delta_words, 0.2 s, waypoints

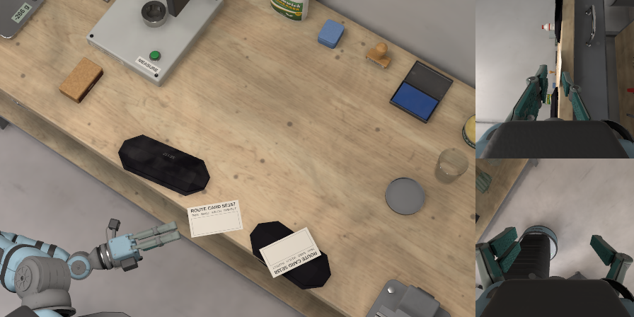R 148 1839 33, 0 100 0, 19 0 -98, 120. L -197 1846 511, 95 -2 32, 4 100 -3, 26. Camera 2759, -2 93 36, 100 2 0

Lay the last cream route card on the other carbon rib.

R right 1 L right 7 down 10 near 6 tipaway 2 cw 2 tipleft 2
